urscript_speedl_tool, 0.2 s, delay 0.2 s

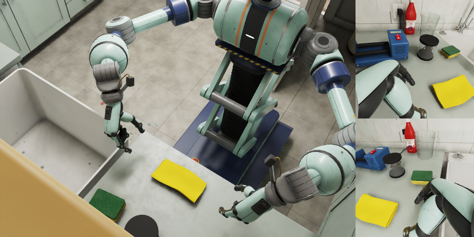R -120 931 554, 59 80 -15, -49 20 -85, 38, tips 15 11 124, 15 83 126, 6 44 74, -10 40 66. L 157 931 364, -35 79 50, 62 -21 76, 38, tips 15 -11 124, 15 -83 125, 6 -43 74, -10 -40 66. Camera 1905, 1 83 56, 100 -1 0

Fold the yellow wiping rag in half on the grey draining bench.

halt
